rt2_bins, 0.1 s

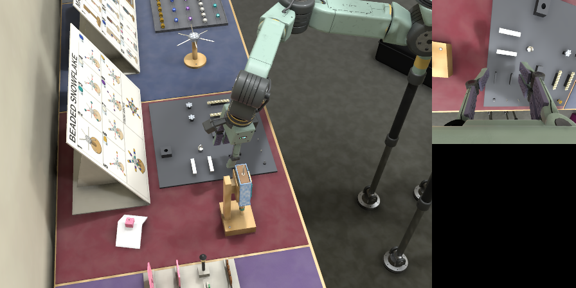R 804 191 69, 17 -15 -97, 14 -97 17, 60. Base. Camera 980 1059 1110, -11 -65 -75, -98 17 0

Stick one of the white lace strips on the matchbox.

0 135 125 124 136 136 120 128 128 128 128
